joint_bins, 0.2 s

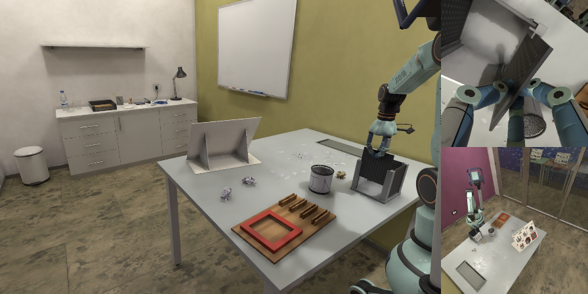R joints 42 -7 123 9 56 -135, 246 -216 205, -1 0 -100, 2 100 0, 0, tips 0 -8 146, 5 6 145, -4 5 146. Torso joints 155. Base. Camera -164 864 594, 77 -53 -36, -56 -83 1

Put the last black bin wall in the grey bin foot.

127 133 134 129 117 127 77 128 128 128 128 128 128 128 128 128 128 128 128 128
